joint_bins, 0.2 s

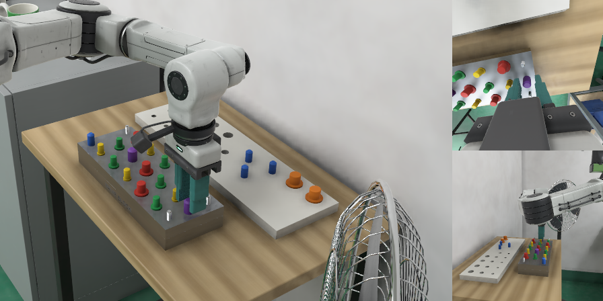R joints -41 76 91 122 -78 -97 -81, 651 -122 874, 0 0 -100, 0 -100 0, 31. Torso joints 355. Base. Camera 120 -882 1560, 52 66 -54, 80 -59 5

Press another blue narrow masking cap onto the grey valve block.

128 132 122 122 122 126 135 84 128 128 128 128
